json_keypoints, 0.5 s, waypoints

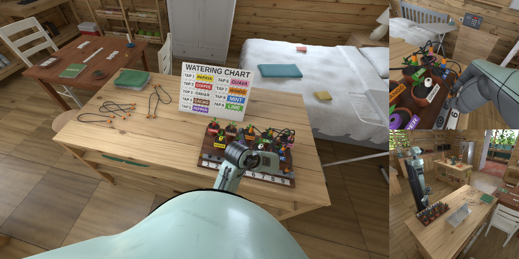R 480 -191 933, 37 -5 -93, 4 -100 7, 1, tips 18 41 149, 22 69 151, 8 53 78, -14 51 69. Base. Camera 103 18 1575, 59 15 -79, 25 -97 0
{"arm": {"points": [434.8, -184.8, 1043.9, 479.1, -180.1, 932.0, 480.1, -201.3, 933.5], "thumb": [18.3, 40.8, 148.8], "index": [21.5, 68.9, 150.7], "middle": [7.9, 53.4, 77.9], "ring": [-13.6, 51.5, 68.8]}, "base": [0.0, 0.0, 0.000]}

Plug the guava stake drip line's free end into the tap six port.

{"arm": {"points": [431.7, -183.5, 1031.7, 479.7, -180.2, 921.3, 480.5, -200.1, 922.9], "thumb": [19.7, 48.8, 146.6], "index": [22.7, 60.8, 148.3], "middle": [7.8, 54.3, 78.0]}, "base": [-0.2, 0.0, 0.000]}
